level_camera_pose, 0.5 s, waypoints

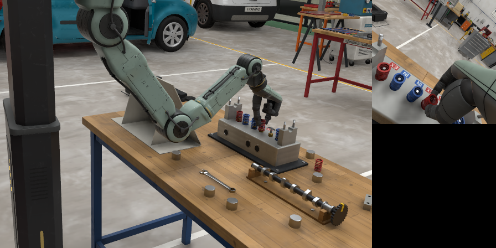R 331 559 1586, 0 100 0, 82 0 57, 8, tips 19 38 148, 21 76 149, 8 53 76, -13 51 68. Base. Camera 1549, 2 35 94, 100 -7 0
R583640647500600500582500557008t500500500i500500500m500500500r500500500 B500500500

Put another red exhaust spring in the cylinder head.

R583642647500600500582500557000t502517495i503483495m500501500r500501500
